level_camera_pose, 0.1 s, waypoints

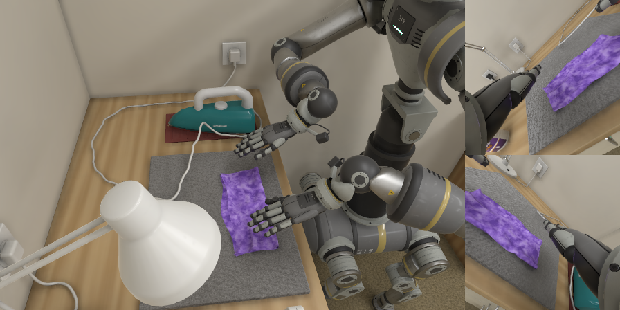R 102 649 675, -13 99 -1, -98 -13 -12, 25, tips 47 87 62, 23 121 81, 4 129 86, -15 122 82, -33 103 72. L 129 649 463, -13 99 -2, 98 13 12, 25, tips 47 -87 62, 23 -121 82, 4 -129 85, -15 -121 82, -34 -103 71. Camera 1633, 1 69 73, 100 -1 0
R526662419487599499402487488025t500500500i500500500m500500500r500500500l500500500 L532662366487599498598513512025t500500500i500500500m500500500r500500500l500500500

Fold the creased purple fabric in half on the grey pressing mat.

R526661420488599499401488488024t501499500m500499500 L533661366488599499599512512024i500501501l500501501
